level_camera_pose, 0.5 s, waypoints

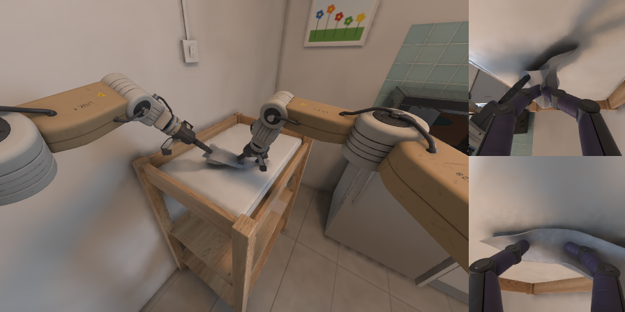R 65 377 530, -10 84 53, -98 0 -19, 46, tips 0 -32 146, 0 31 147. L -100 296 491, 52 75 40, -66 5 75, 0, tips 0 1 143, 0 -11 149. Head -10 33. Camera 1305, 0 55 83, 100 0 0
R516594383490584553402500481046t500500500i500500500 L475574373552575540434505575000t500500500i500500500 E500500

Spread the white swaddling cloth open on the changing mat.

R517596382490584553402500481046 Lt500477485i500545466
